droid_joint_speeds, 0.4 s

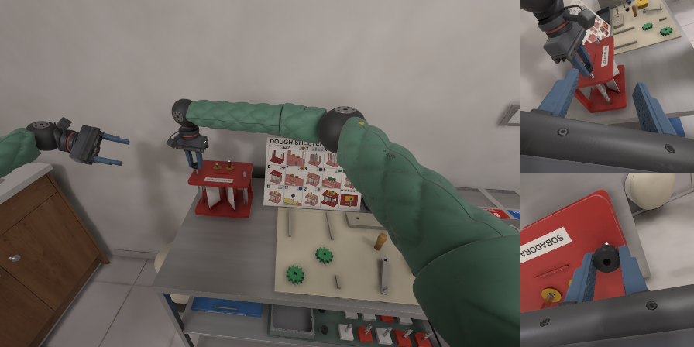R joints 89 13 -93 71 90 -86 -95, 912 87 1085, 0 0 -100, 45 89 0, 28. L joints 75 56 -75 82 152 -73 61, 855 301 1198, -11 -95 -31, -79 27 -55, 65. Torso joints 794. Base. Camera 154 -12 1568, 79 -17 -59, -20 -98 1

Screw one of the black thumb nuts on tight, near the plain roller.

[-0.01, 0.00, 0.00, -0.01, 0.00, 0.00, 0.00, 0.83, 0.00, 0.00, 0.00, 0.00, 0.00, 0.00, 0.00, 0.41, 0.000, 0.000, 0.000, 0.000]
